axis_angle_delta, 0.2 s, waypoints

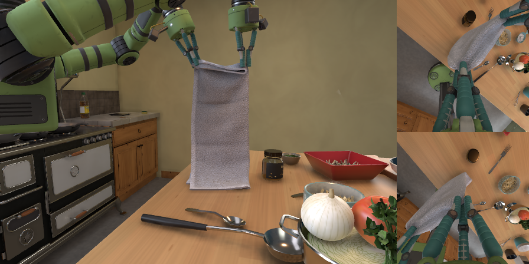R 609 -147 354, 9 3 -100, 71 -70 5, 8. L 504 -48 360, 34 -25 -91, 44 -81 39, 8. Camera 122 -745 271, 48 86 -15, 87 -49 0

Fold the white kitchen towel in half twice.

right position: 0.3 0.3 -0.2; rotation: 0.22 -0.94 -0.26 0.2; gripper: 0.4
left position: 0.3 0.4 -0.2; rotation: 0.94 -0.27 0.22 0.6; gripper: 0.4
